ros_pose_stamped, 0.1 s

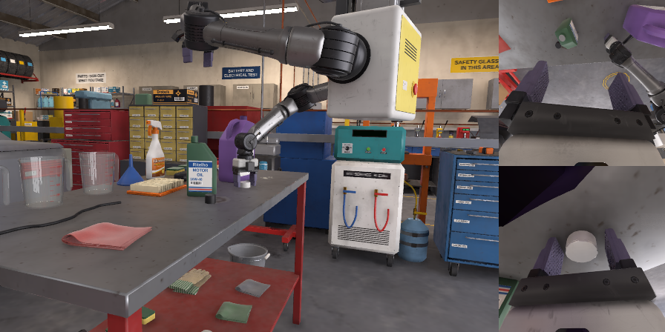R 530 -82 896, 0 0 -100, -39 -92 0, 65. L 611 112 1365, 0 0 -100, 0 -100 0, 94. Base. Camera -302 1054 1135, 58 -81 -12, -81 -58 2
right_pose: {position: {x: 0.5299, y: -0.0820, z: 0.8962}, orientation: {x: -0.980, y: 0.201, z: 0.000, w: 0.000}}
right_gripper: {position: 0.0650}
left_pose: {position: {x: 0.6111, y: 0.1122, z: 1.3648}, orientation: {x: -1.000, y: 0.000, z: 0.000, w: 0.000}}
left_gripper: {position: 0.0940}
base: {forward: 0.0000, left: 0.0000, turn_left: 0.000}

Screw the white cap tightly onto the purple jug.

right_pose: {position: {x: 0.5299, y: -0.0818, z: 0.8965}, orientation: {x: -0.980, y: 0.201, z: 0.000, w: 0.001}}
right_gripper: {position: 0.0600}
base: {forward: 0.0000, left: -0.0001, turn_left: 0.000}
